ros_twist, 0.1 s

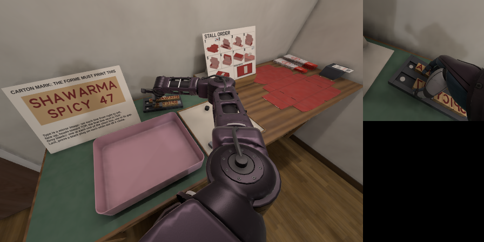R 597 -380 53, 17 22 -96, 79 -62 0, 29, tips 13 10 104, 13 67 106, 6 36 58, -9 35 51, -19 33 46. Base. Head -49 49. Camera 102 -62 523, 43 -50 -75, -76 -65 0

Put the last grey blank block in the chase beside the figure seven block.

twist: {linear: {x: -0.024, y: -0.013, z: 0.042}, angular: {x: 0.05, y: 0.04, z: 0.09}}
gripper: {position: 0.027}
thumb: {thumb_x: 0.000, thumb_y: 0.000, thumb_z: 0.000}
index: {index_x: 0.000, index_y: 0.000, index_z: 0.000}
middle: {middle_x: 0.000, middle_y: -0.005, middle_z: 0.018}
ring: {ring_x: 0.000, ring_y: 0.000, ring_z: 0.000}
little: {little_x: 0.009, little_y: -0.015, little_z: 0.027}
cmd_vel: {linear: {x: 0.000, y: 0.000}, angular: {z: 0.00}}
head: {pan: 0.00, tilt: 0.00}
